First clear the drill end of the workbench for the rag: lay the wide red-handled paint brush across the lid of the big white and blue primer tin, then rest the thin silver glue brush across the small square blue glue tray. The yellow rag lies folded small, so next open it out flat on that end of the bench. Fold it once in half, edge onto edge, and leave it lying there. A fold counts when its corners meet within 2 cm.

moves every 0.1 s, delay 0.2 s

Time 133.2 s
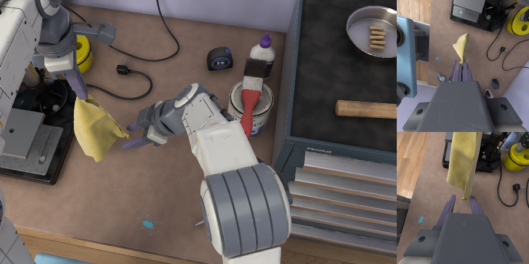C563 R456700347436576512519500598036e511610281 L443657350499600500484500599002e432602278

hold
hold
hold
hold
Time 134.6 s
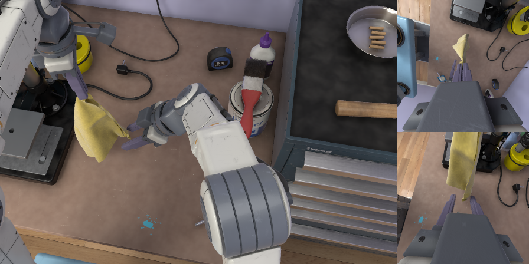C563 R456700347436576512519500598030e511610281 L443657350499600500484500599002e431602278

hold
hold
hold
R500500500500500500494
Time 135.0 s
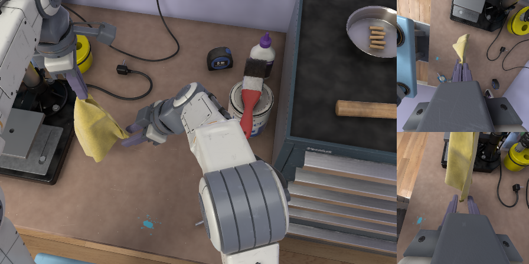C563 R456701348436576512519500598024e510610282 L443657350499600500484500599002e431602278

hold
R500500500500500500494
hold
hold
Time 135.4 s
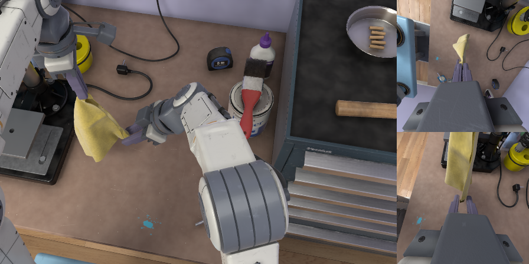C563 R456701348436576512519500598012e510610282 L443657350499600500484500599002e432602278

hold
R500499500500500500496
hold
hold
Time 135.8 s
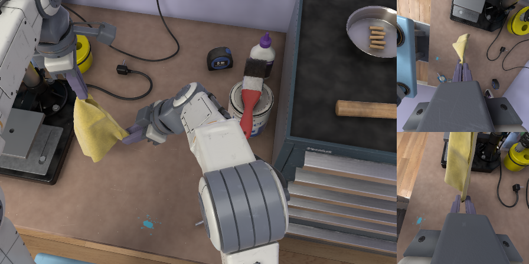C563 R456701348436576512519500598006e510610282 L443657350499600500484500599002e432602278

hold
R500500500500500500497
hold
hold
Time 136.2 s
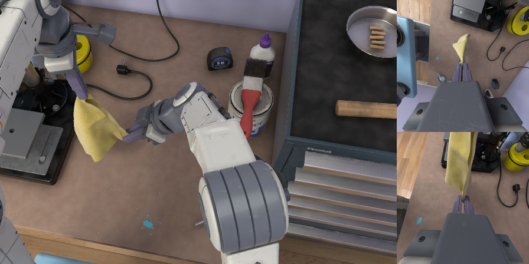C563 R456701348436576512519500598002e510610282 L443657350499600500484500599002e432602278

hold
hold
hold
hold
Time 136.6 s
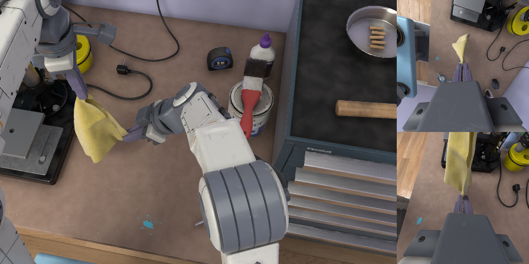C563 R456701348436576512519500598002e510610282 L443657350499600500484500599002e432602278

hold
R503499499
R506497498500500499500
R509495498
R511494498
R512494498500500499500
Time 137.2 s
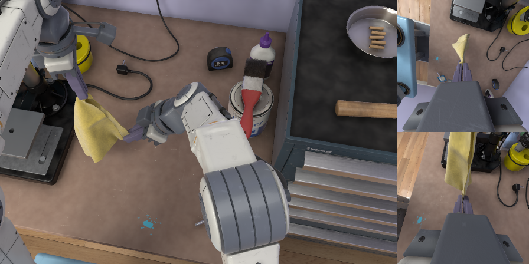C563 R457700348436576512519500598002e511610281 L443657350499600500484500599002e432602278

R513493498500500498500
R513493497
R513492497499500498500
R513492497
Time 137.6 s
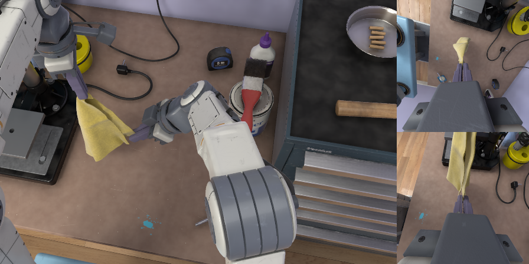C563 R461698347438577512519500598002e513608279 L443657350499600500484500599002e432602278

R512492498
R511494498500500499500
R509495499
R506497499
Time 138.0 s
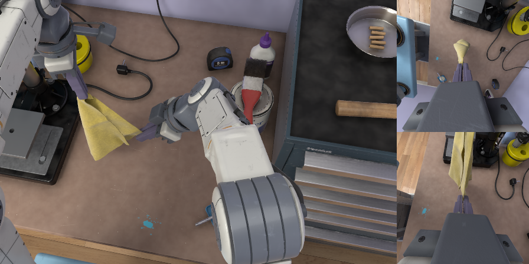C563 R465695346439578512519500598002e514607277 L443657350499600500484500599002e432602278

hold
hold
hold
hold
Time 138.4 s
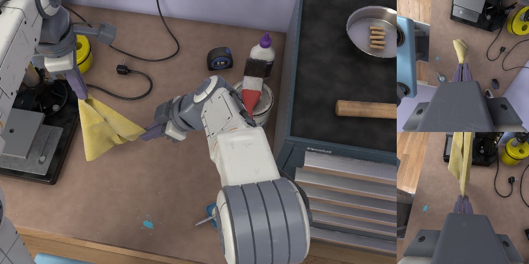C563 R467694346439578512519500598002e515607276 L443657350499600500484500599002e432602278

hold
hold
hold
hold
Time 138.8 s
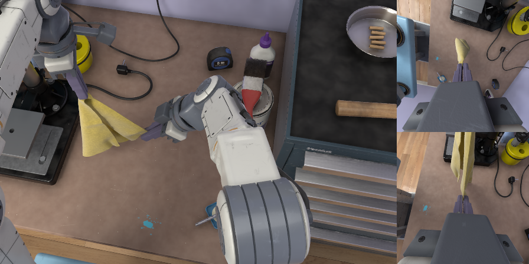C563 R467694346439578512519500598002e515607276 L443657350499600500484500599002e432602278

hold
hold
hold
hold
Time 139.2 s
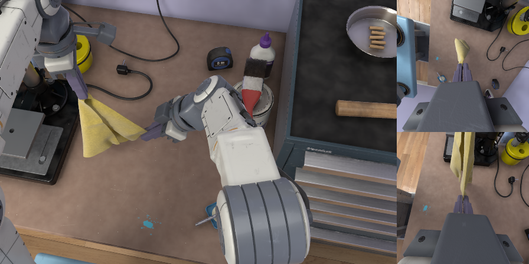C563 R467694346439578512519500598002e515607276 L443657350499600500484500599002e432602278

hold
hold
hold
hold
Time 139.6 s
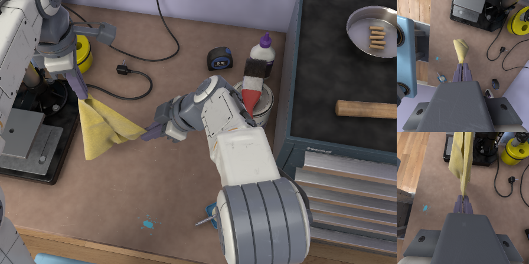C563 R467694346439578512519500598002e515607276 L443657350499600500484500599002e432602278

hold
hold
hold
hold
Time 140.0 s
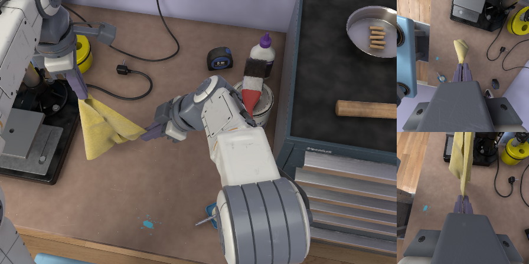C563 R467694346439578512519500598002e515607276 L443657350499600500484500599002e432602278

hold
hold
hold
hold
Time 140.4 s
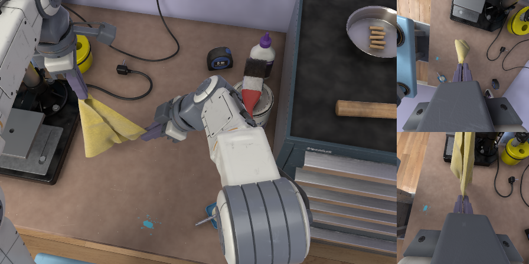C563 R467694346439578512519500598002e515607276 L443657350499600500484500599002e432602278

hold
hold
hold
hold
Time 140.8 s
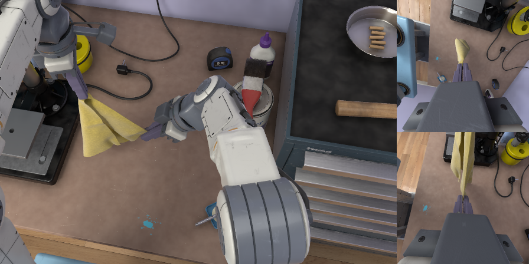C563 R467694346439578512519500598002e515607276 L443657350499600500484500599002e432602278

hold
hold
hold
hold
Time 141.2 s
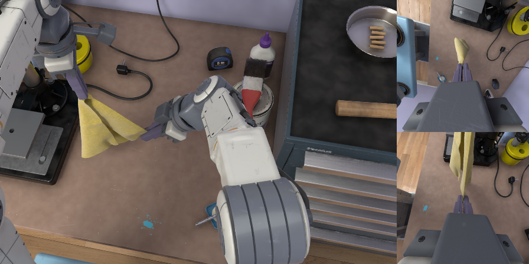C563 R467694346439578512519500598002e515607276 L443657350499600500484500599002e432602278

hold
hold
hold
hold
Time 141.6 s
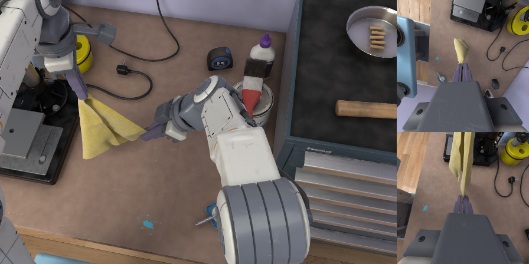C563 R467694346439578512519500598002e515607276 L443657350499600500484500599002e432602278

hold
hold
hold
hold
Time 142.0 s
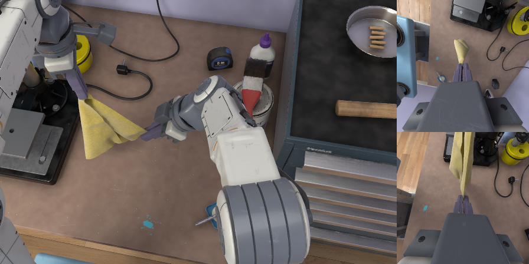C563 R467694346439578512519500598002e515607276 L443657350499600500484500599002e432602278

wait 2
R501499500500500499500 L500500500500502500500
R502497501499500498500 L500500501500504499500
R504496501 L500500502500506499500
R504496501499500498500 L500500503500507500500
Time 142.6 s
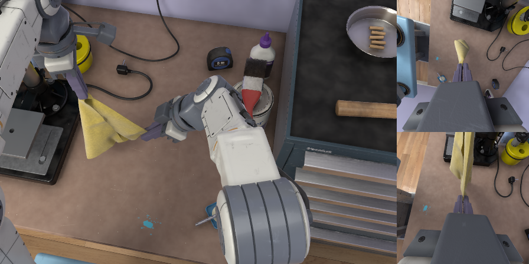C563 R468694346440579512519500598002e515607276 L443657350499600500486500599002e431602278

R505496502500501498500 L500500503500508500500
R505495502500500497500 L500500503500510500500
R506494503500500497500 L500500504500511500500
R507493503499500497500 L500501504500512500500
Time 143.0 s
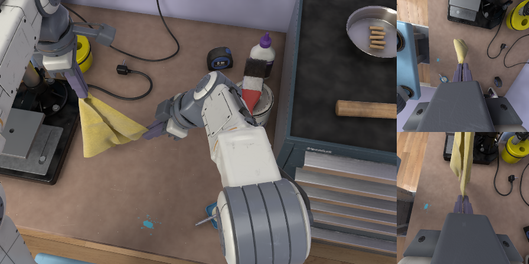C563 R469693347441580511519500598002e515607275 L443657351500600500494500600002e432602279

R507492504499500496500 L500501505500513500500
R508492505499500496500 L500501505500514500500
R508492505499500496500 L500501505500515500500
R508492505499500496500 L501501505500515500500
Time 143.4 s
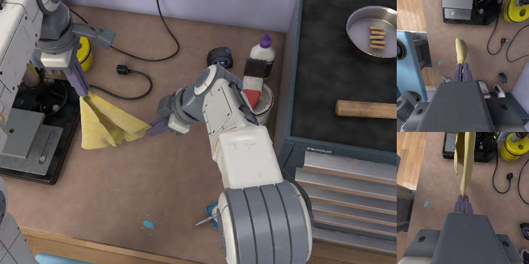C563 R471691348445583511519500598002e515607275 L443657352500600500509500600002e432603280

R508491505499500496500 L501501506500516500500
R508491504499500495500 L501502506500517500500
R509491504499500495500 L500502506500518500500
R508491504499500495500 L500502507500518500500
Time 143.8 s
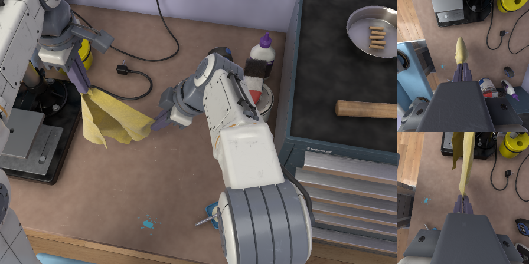C563 R474688349449585509519501598002e515607275 L443657354500600500527500596002e432603282

R508491505500500495500 L500503507500518500500
R508492505499500495500 L500503507500519500500
R509492505499500495500 L500504507500519500500
R509492505499500495500 L500503508500519500500
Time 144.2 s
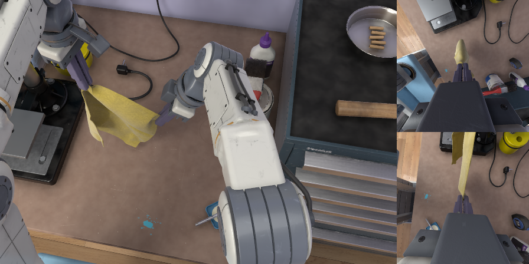C563 R477685351454588509519500598002e515607276 L443658356500600500547500589002e432604285

R509491505499500495500 L500504508500519500500
R508491505499500495500 L500504508501520500500
R507491506499500494500 L500505507501520500500
R507491506499500494500 L500505507500520500500
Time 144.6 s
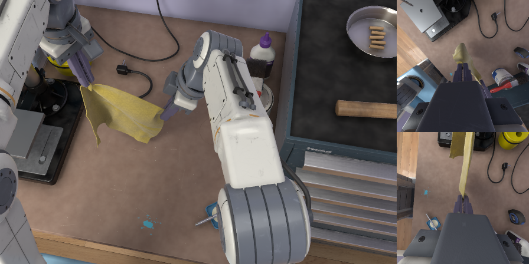C563 R480682353459591508519500598002e515607277 L443660359500600500565500576002e433604287

R507492506499500494500 L500506507500520500500
R506492506499500495500 L500506507500519500500
R505492506499500495500 L500506507500519500500
R505492506499500495500 L499506507500519500500
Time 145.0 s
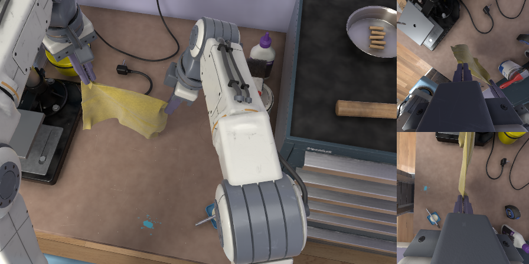C563 R482679354465593507519500598002e515608278 L443661361500600500580500560002e433605289

R505493505499500495500 L499506508500519500500
R504493505499500495500 L500506507500518500500
R504494506499500495500 L500506507500518500500
R503493506499500495500 L500506506500518500500
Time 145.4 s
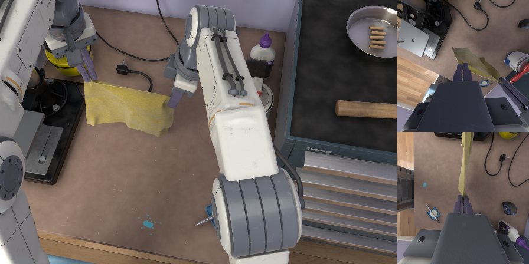C563 R484676357471596505519500598002e514609281 L443664364500600500592500539002e433606292

R503494506500500496500 L500506506500517500500
R502494506499500496500 L500506506500516500500
R502495506499500496500 L500507506500515500500
R501495505499500496500 L500507505500515500500
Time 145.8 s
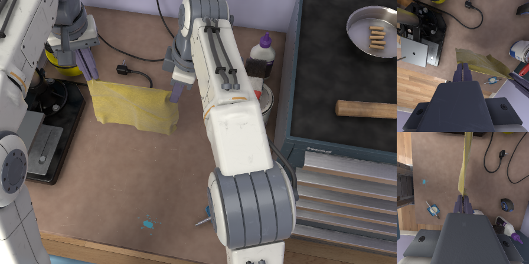C563 R485674359476597505519500598002e512611284 L443666366500600500598500519002e433607294

R501496504500500496500 L500506505501514500500
R501496504500500496500 L500506505501513500500
R501496504499500497500 L500506505500512500500
R501496504499500497500 L500505504500512501500
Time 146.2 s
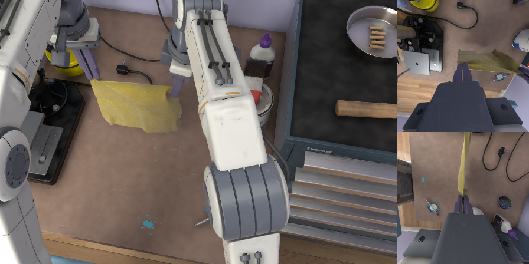C563 R485673360481598504519500598002e511612286 L443668368500600500600500501002e433608295

R501497504 L500504504500510501500
R501497503500500498500 L500504503500509500500
R501498503500500498500 L500504503500508500500
R501498502500500498500 L500503502500507500500
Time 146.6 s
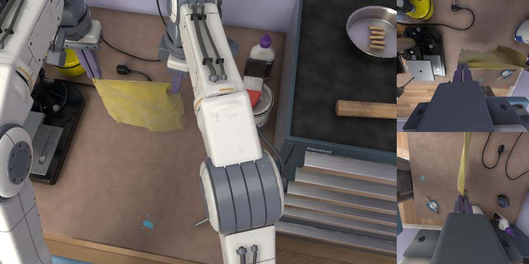C563 R486671362484599503519500598002e510614288 L443670369500600500599500488002e434608297

R500499501
hold
hold
hold
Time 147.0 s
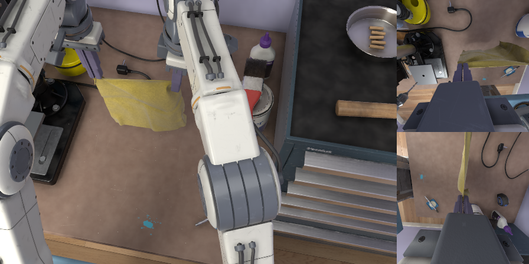C563 R486671362486599503519500598002e510614289 L444671370500600500598500481002e434609297

hold
hold
hold
hold
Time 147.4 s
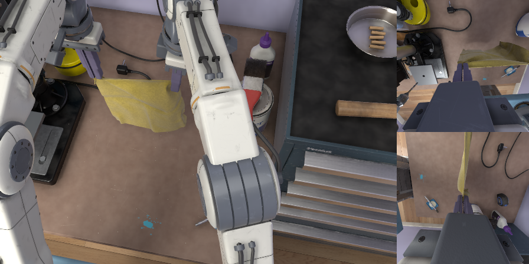C563 R486671362486599503519500598002e510614289 L444671370500600500598500481002e434609297

hold
R502499506 L501500506
R504499512499500500500 L503500512
R505500516 L504500516
R505501516 L504501517
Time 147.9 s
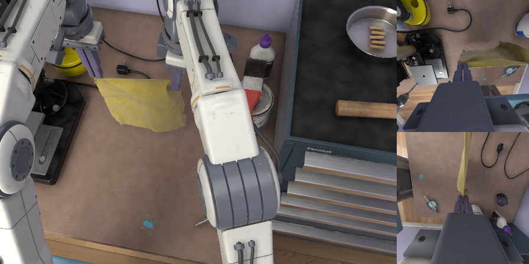C563 R486671364486599503519500598002e510616291 L444671372500600500598500481002e434609299

R504502515 L504502516
R504503515 L504503515
R504503514 L503503513
R504502512 L503503512
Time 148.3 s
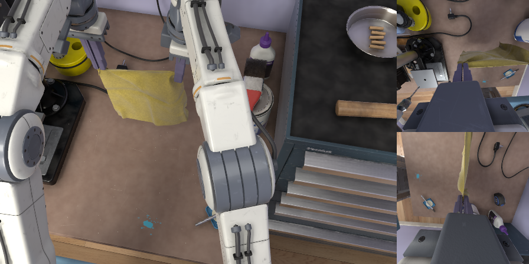C563 R488671369486599502519501598002e510620297 L445671377500600500598500481002e435613305

R503503511 L502504511
R503504510 L502504510
R503505509 L502506509
R503506508 L503506508
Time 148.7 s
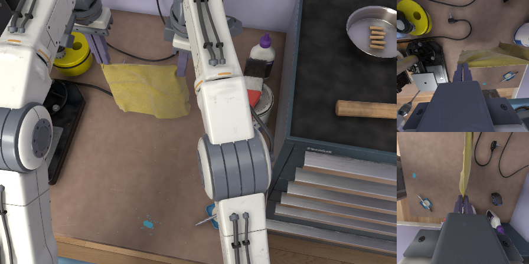C563 R489672373486599502519501598002e510624301 L446672381500600500598500481002e436616309

R503507506 L502507506
R502508504 L502507504
R502508501 L501507501
R501508498 L501508498
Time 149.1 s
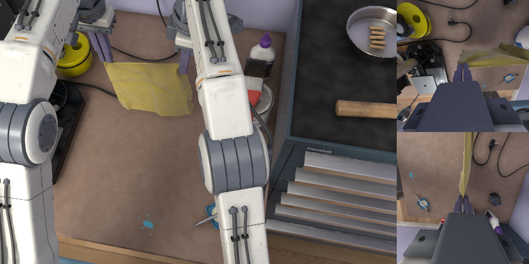C563 R489675376486599502519501598002e510627303 L447675383500600500598500481002e436617311

R501508495 L500508495
R501508493 L500508493
R500509491 L499509491
R499510489 L499510490
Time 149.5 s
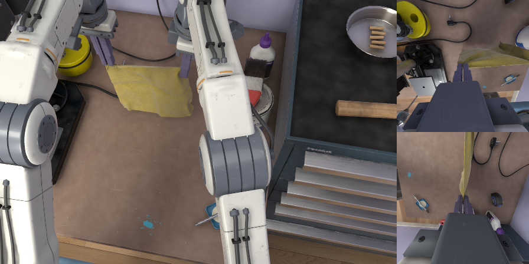C563 R490678374486599502519501598002e510624301 L447677382500600500598500481002e436616310

R499512486 L498512487
R499513484 L497513485
R498514481501500499500 L497514482
R497515480 L496515479
